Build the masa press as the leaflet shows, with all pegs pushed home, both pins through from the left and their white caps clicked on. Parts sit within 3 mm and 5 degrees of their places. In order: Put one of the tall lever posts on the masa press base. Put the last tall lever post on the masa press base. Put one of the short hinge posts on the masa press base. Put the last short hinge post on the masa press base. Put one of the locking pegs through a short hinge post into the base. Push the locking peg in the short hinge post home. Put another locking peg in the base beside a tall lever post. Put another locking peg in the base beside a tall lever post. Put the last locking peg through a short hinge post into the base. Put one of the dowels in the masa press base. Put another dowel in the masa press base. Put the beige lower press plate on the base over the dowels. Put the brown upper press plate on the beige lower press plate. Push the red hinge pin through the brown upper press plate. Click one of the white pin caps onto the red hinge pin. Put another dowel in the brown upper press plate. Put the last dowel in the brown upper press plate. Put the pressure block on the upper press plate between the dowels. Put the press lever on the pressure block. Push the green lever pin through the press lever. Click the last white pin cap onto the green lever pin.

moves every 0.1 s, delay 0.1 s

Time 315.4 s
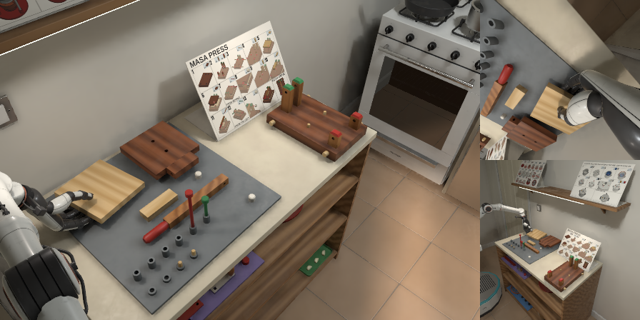C545 R394741456560526576483596479039t514570671i532631679m506629677r482628672l460641649e420664343

Ri499503500m499503500r500497501
Ri499500500m499503502r499495501
Rm499502502r499494501
Rm499501502
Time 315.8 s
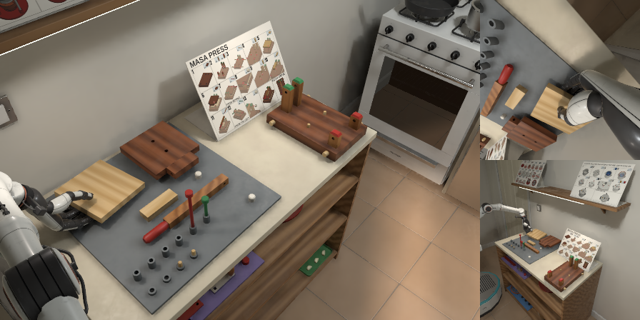C545 R394742456560527576483596479040t514570671i530633679m505630678r482625673l460641649e420664343

Rr500497499
Rm500501500r501501499
Rm501501498r502504498
Rm501503497r502506498
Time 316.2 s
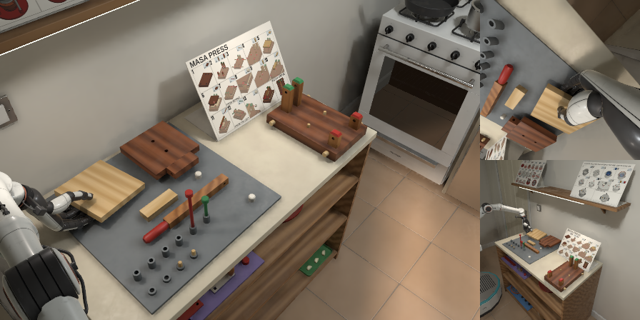C545 R394742456560527576483596479040t514570671i530633679m505629679r482626672l460641649e420664343

Rm501504497r501506499
Rm501504498r500503501
Rm501504500r499499502
R501500500500499500500m501503502r499496501
R502500501m500500502r499496500
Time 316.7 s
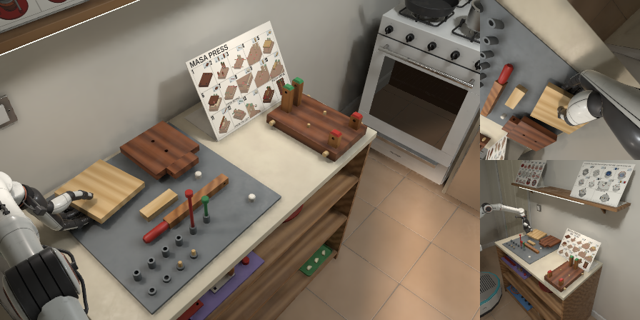C545 R394741457559527576483596479040t514570671i530633679m506630677r483630673l460641649e420664343

R503500502501499499500m499499502r499496500
R502499503502498499500m498499502r499494500
R502499503502498499500r500493501
R502498503m498501500r500493501
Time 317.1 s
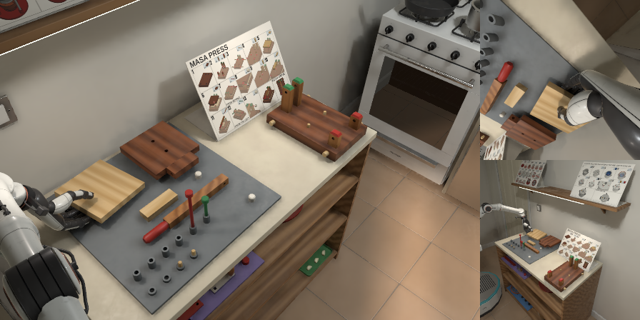C545 R394742457558525577484597480040t514570671i530633679m505629679r482624673l460641649e421663342

R502498503501499499500m499502499r501497500
Rm499502498r501501500
Rm500502498r501506499
Rm501501498r501509499
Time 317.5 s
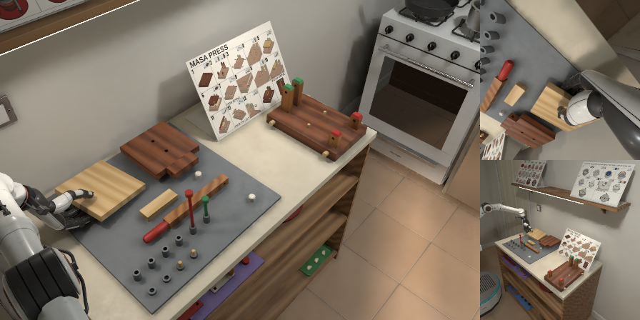C545 R394741458557525578485597480040t514570671i530633679m505629677r483625673l460641649e421663343

Ri500499500m502501499r500509498
Ri500498500m503501501r499505499
Rt506519491i500501500m501501502r499501500
Rt509526485i499497499m500500502r499498501
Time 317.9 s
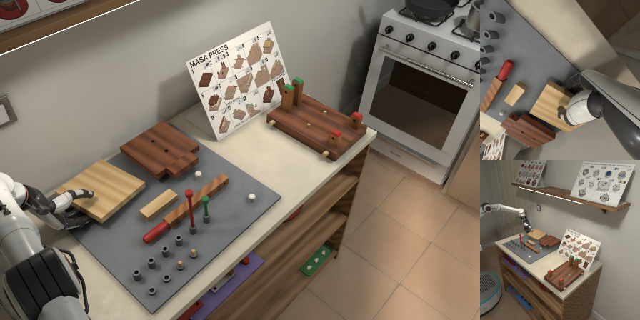C545 R394741458557525578485597480036t515574669i530633679m507630677r482633671l460641649e421663342

Rt508523486i499498499m499500502r500497501
Rt505514489i499497500m498500502
Rt506512489i500496500m498499502
Rt509513488i500493501m497498501r500498501
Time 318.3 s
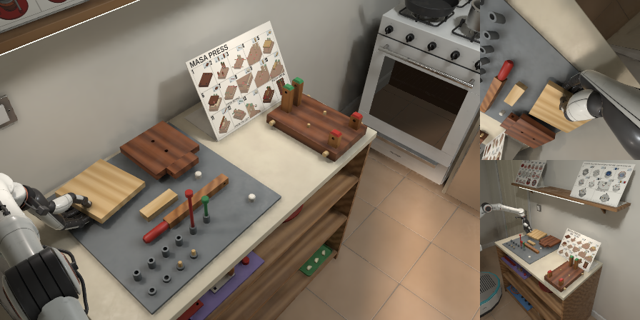C545 R394741458557525578485597480015t523595656i529632678m505630679r482632672l460641649e421663342

Rt510515487i501490501m498497500r500496501
R503500502t503515488i500487501m499496498r500495501
Rt484509493m500497498r501494500
Rt475498500m501497498r501493500
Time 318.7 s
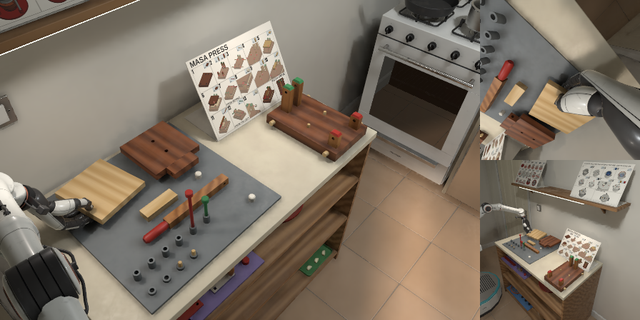C545 R394741458557525578485597479013t529596655i530631677m504631678r482631673l460641649e421663343

hold
Rt501495504i500499501m501499501r500501500l499500500
Rt506489507m502501501
R502498501502500499500t507489507m502502502r499504499
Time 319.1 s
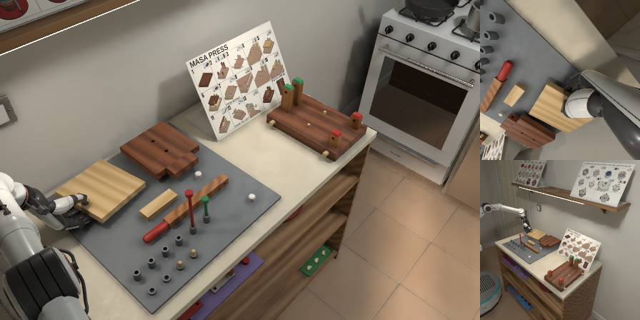C545 R394741458557525578485597480020t516588660i530630678m505629678r482630673l460639650e421663343

R502499500503500498500t509495503m502502502r499502499
R502498499504500497500t517511493i500499500r500499500
R501498498505500496500t515517488m501501500
R501497497506500496500t508516487i500498499m500500499
